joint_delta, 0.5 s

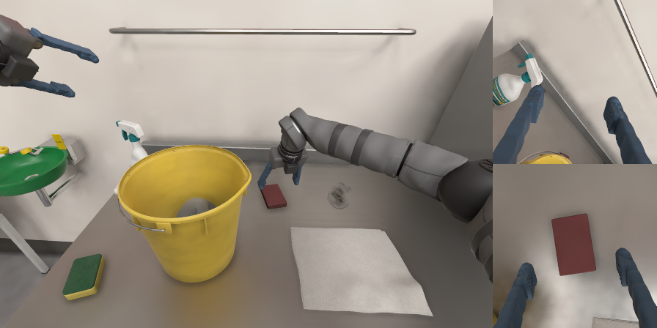R joints 91 19 -92 72 -127 85 -165, 714 -65 104, 36 9 -93, 25 -97 0, 105. L joints 139 75 -107 112 -123 68 69, 603 399 461, 91 -8 -41, 26 -67 70, 80. Head 3 33. Camera 109 5 567, 83 5 -55, 6 -100 0

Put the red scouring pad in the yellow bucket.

R477486503469492479495500
